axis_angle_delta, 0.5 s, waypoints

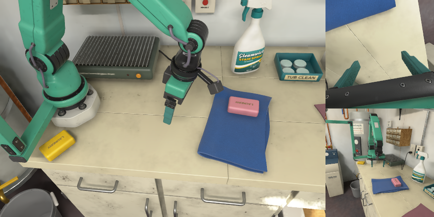R 354 -63 984, -20 4 -98, -29 -96 2, 100. Camera 409 -509 1465, -14 66 -74, 99 13 -7

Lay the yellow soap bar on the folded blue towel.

position: -19.5 -7.4 0.2; rotation: 0.23 0.35 -0.91 28.9
